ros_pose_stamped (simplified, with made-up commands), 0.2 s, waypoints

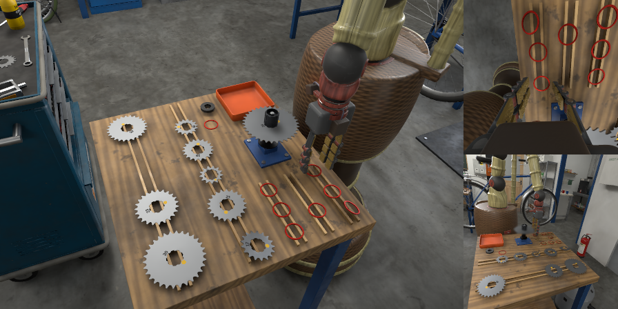R 415 128 40, 0 0 -100, 93 -36 0, 53. Base. Camera 1000 391 668, -51 -48 -71, -71 71 3
pose: {position: {x: 0.4154, y: 0.1279, z: 0.0400}, orientation: {x: -0.825, y: -0.565, z: -0.002, w: 0.001}}
gripper: {position: 0.0531}
base: {forward: 0.0000, left: 0.0000, turn_left: 0.000}

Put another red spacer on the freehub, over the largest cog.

pose: {position: {x: 0.4154, y: 0.1279, z: 0.0300}, orientation: {x: -0.826, y: -0.564, z: -0.002, w: -0.001}}
gripper: {position: 0.0342}
base: {forward: 0.0004, left: 0.0006, turn_left: 0.000}
